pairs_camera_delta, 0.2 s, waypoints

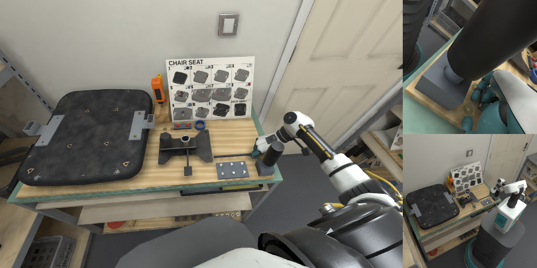R 267 108 770, -2 63 78, -99 8 -10, 15, tips 17 26 106, 17 68 107, 7 44 74, -10 40 66, -22 39 60. Base. Head -20 50. Camera 677, 0 -63 -78

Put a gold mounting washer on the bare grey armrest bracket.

position x=+0 y=+1 z=+1 rotation rx=+0.0 ry=+0.0 rz=+0.1 grip=-7 thumb thumb_x=+1 thumb_y=+4 thumb_z=+0 index index_x=+1 index_y=-5 index_z=+1 middle middle_x=+0 middle_y=+0 middle_z=+0 ring ring_x=+0 ring_y=+0 ring_z=+0 little little_x=+0 little_y=+0 little_z=+0 | base forward=+0 left=+0 turn_left=+0.0
